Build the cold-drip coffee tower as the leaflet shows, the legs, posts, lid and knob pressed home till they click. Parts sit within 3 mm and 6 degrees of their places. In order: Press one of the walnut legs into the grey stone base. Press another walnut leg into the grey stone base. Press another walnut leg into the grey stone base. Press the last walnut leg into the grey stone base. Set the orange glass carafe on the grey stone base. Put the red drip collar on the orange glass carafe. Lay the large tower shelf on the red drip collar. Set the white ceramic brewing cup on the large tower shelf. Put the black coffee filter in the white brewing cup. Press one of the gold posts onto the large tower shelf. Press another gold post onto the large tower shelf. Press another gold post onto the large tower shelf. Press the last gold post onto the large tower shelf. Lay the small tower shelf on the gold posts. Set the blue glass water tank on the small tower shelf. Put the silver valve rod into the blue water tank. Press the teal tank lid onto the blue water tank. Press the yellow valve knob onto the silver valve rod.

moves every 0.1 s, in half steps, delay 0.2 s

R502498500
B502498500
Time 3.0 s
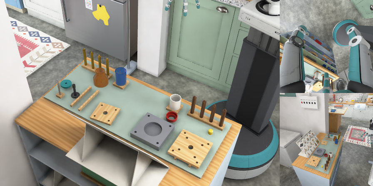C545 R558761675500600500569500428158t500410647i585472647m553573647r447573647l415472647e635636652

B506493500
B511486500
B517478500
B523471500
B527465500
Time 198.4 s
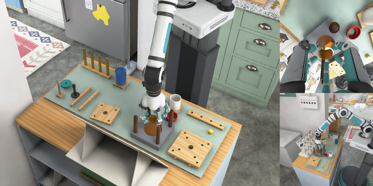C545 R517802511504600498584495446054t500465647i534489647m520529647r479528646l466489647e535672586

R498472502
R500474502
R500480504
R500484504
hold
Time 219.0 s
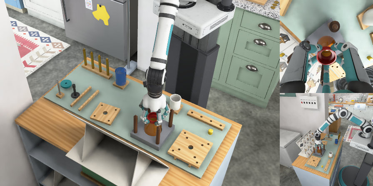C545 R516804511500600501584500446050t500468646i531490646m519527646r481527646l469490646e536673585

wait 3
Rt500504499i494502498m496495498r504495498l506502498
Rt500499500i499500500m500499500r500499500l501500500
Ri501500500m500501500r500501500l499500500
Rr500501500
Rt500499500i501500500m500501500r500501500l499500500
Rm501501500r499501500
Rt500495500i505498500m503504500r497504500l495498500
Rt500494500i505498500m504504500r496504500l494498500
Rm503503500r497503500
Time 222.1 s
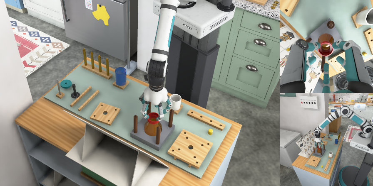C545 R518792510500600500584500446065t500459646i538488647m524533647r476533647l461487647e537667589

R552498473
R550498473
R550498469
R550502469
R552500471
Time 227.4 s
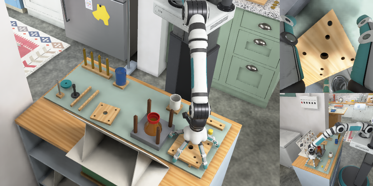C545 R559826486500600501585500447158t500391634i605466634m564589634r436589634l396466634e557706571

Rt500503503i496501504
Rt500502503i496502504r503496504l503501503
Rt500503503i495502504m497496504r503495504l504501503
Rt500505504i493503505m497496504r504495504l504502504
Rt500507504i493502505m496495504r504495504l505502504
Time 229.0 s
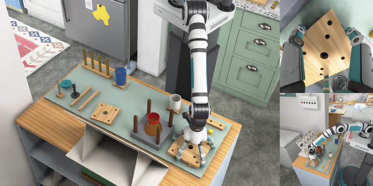C545 R559826486500600501585500447158t500408646i581474646m554576645r445576645l416473646e557706571

Rt500523506i466511504m481473507r519473507l535511505
Rm484474506
Ri467510503m487474505r512474505l534510504
Rt500522505m489474505r510474505
Rm490474505
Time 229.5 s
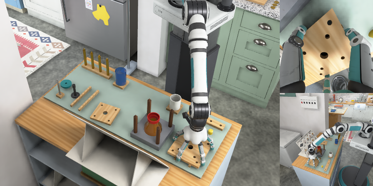C545 R559825486500600501585500447158t500410647i578475647m548572647r452572647l418474647e557706571

hold
Ri467509503m491473505r508474505l534510504
hold
Rm492473505r507473505
hold
Ri466509503m494473505r506473505l535509504
hold
Rr505473504
Ri466510503m495473504r504473504l535510504
hold
Rm496473504r503473504
hold
Rm498473504r502473504
hold
Rm499473504r501473504
R500496504
R500492504m499473504r500473504
R500488504
R500484502m500473504r498473504
R500484502
R500486504m501473503
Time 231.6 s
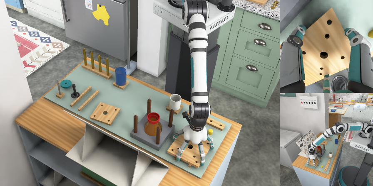C545 R559825486500600501585500447158t500409646i578474647m549571647r451571647l419473647e557705571

R500486504
hold
R500492502
Rt500524506i466510503m502474504r498474503
hold
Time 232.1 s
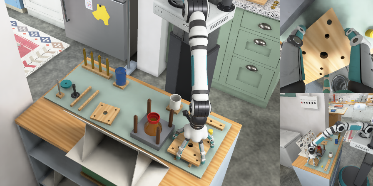C545 R559822486500600501585500447158t500409646i578474647m549570647r451571647l419473647e557703571

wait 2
R500484504
R500472504
R500458504
R500452504i466509503m502475503r497475503l536510504
R500446502
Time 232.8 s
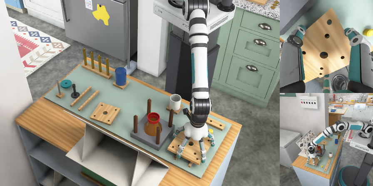C545 R559819486500600501585500447158t500409646i578474647m550571647r451570647l419473647e557701572

R500448504
R500448502
R500448502
R500446504
R500446504
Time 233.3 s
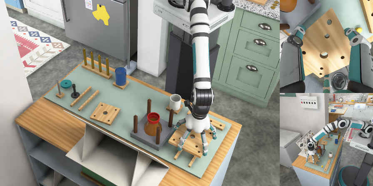C545 R559805486500600500585500447158t500409646i578474647m550570647r451570647l419473647e557692574

R500448502
R496452504
R487460513
R475466519
R465478524t501525506i465508503m502476503r497476503l537509504
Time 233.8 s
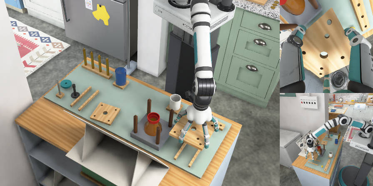C545 R559792486500600500585500447158t500409646i578474647m550570647r451570647l419473647e557684577

R462488528
R462494530
R460494530
R460492528
R460492528
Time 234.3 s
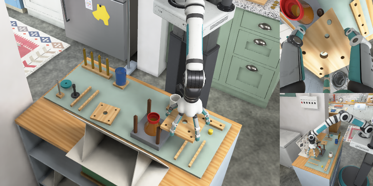C545 R549789492500600500585500447158t500409646i578474647m550570647r451570647l419473647e553676581

R460492528
R458494529
R458492529t501526506i465507503m502477503r497477503l538509504
R458494531
R458492529
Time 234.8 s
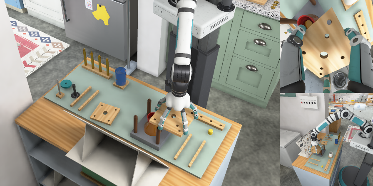C545 R538788499500600500585500447158t500409646i578474647m550570647r451570647l419473647e547671584

R460494528
R460494528
R460494528
R459502526
R465510526
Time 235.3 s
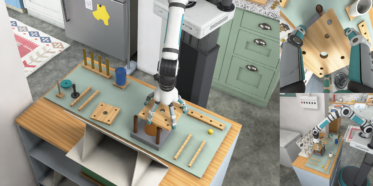C545 R526787506500600500585500447158t500409646i578474647m550570647r451571647l419473647e542667588

R475514519t501526506m502478503r497478503l538508504
R487514513
R494508506
hold
hold
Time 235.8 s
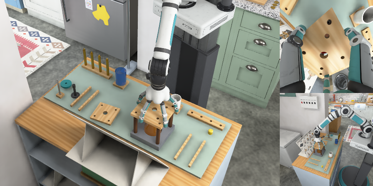C545 R519791510500600501585500447158t500409646i578474647m550571647r451571647l419473647e538666589

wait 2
R500498504
R500500504
R500500504500502500500
R500500504
R500500504t501526506i464506503m502479503r497479503l539507504
R500500502
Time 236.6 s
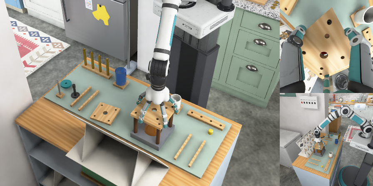C545 R519792510500600501584500446158t500409646i578474647m550571647r451571647l419473647e538667589

R500500502
R500500502
R500500504
R500500504t501526506r497480503
R500500504t501526506
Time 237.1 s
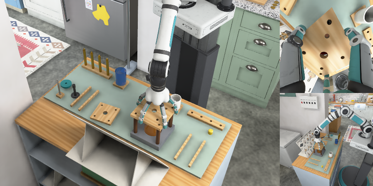C545 R519793510500600501584500446158t500409646i578474647m550571647r451571647l419473647e538667588

R500500504t501527506m502480503
Rt501527506
Rt501527506
R500496502t501527506
Rt501527506
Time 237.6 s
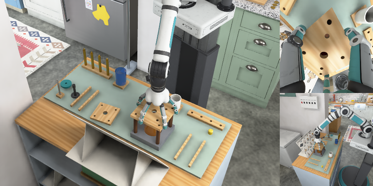C545 R519794510500600501584500446158t500409646i578474647m550571647r451571647l419473647e538668588

Rt501527506
Rt501527506
Rt501527506
R500498504t501527506i463505503
Rt501527506
R498500504t501527506
R498500504t502527506
R500500504t502527506
Rt502527506
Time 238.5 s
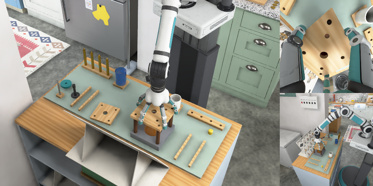C545 R519794510500600501584500446158t500409646i578474647m550571647r451571647l419473647e538668588

R500500504t502527506
Rt502527506
Rt502527506
R500502502t502527506
Rt502527506
Rt502527506
Rt502527506
Rt502527506m502481503r497481503
Rt502527506
Rt502527506
Rt501521505i473505504m497488503r502488503l529505505
R500500504t501507502i491501502m500495501r499495501l510501502
R500498504t500499500i500499500m501500500r499500500l499500500
Ri500499500m501500500r499500500
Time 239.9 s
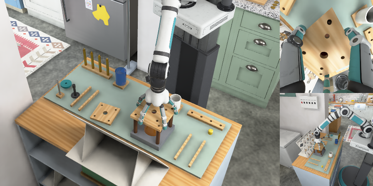C545 R519795510500600501584500446158t500409646i579474647m550571647r451571647l419473647e538669588

Rt500499500i500500501
Ri500500501m501500500r499500500l500500501
Rt500498499i502499501m502502499r497502499l498499500
Rt500495497i508497497m506505497r494505497l493498497
Rt500492494i512496494m509509493r491509493l490497494
Rt500495496i511497494m506506495r494506495
Rt500498499
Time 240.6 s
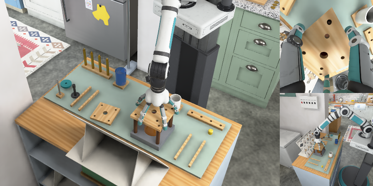C545 R519795510500600501584500446158t500404644i584472647m553575646r448575646l414472646e538668588

Rt500501501i503500498
hold
hold
R500492502
R500484504
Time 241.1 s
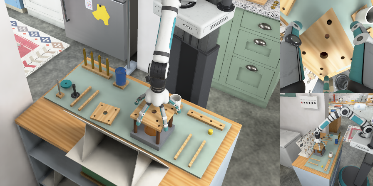C545 R519795510500600501584500446158t500400641i594469641m559580641r442581641l405469641e538668588

R502476504
R502474504
R500474504
R498474502
R498476502
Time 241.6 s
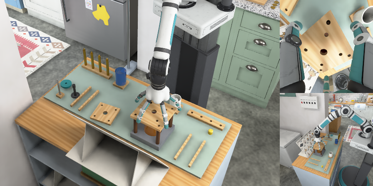C545 R519790510500600501584500446158t500400641i594469641m559581641r442581641l405469641e538666589

R498484504
R500492504
hold
hold
hold
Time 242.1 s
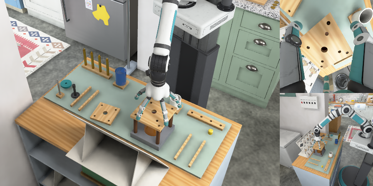C545 R519786510500600501584500446158t500400641i594469641m559581641r442581641l405469641e538664591

R505492512t500505503i497501502m498498502r502497502l502501502
R511488523t500508505i494502504m496495504r504494504l506502504
R520484533t500511505i491503506m495493506r505492506l509503506
R526488541t500510503i490503504m494491504r506491504l511504504
R529492544t500508501i489504503m493490503r506491503l511504503
R529498546t500504500i489504501m493490501r506491501l510503501
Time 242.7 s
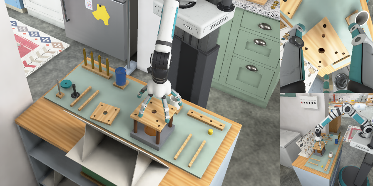C545 R521785514500600501584500446158t500408646i590471644m556577644r445576644l410471644e540660594

R529498546t500502500i490503500m494492500r506492500l509503500
R529498544t500502500i490503500m494492500r506492500l509503500
R527498545t500505500i490503500m494492500r506492500l510503500
R527498547t500507500i490503500m494492500r506491500l510503500
R529498546t500509500i490503500m494491500r506491500l511503500
